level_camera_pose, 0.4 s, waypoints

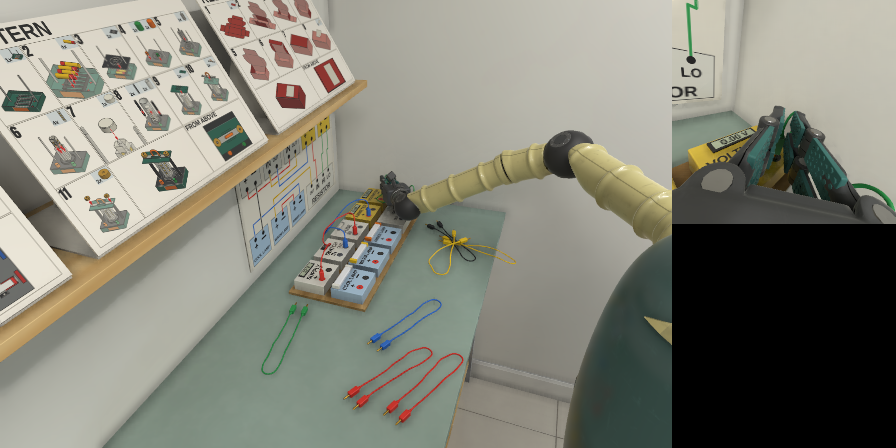R 133 740 1527, -21 10 97, 98 3 21, 11. Base. Camera 1647, -3 51 86, 100 6 0
R533685632479510597598503521011 B500500500

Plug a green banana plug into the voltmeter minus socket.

R533685632479510597598503521025
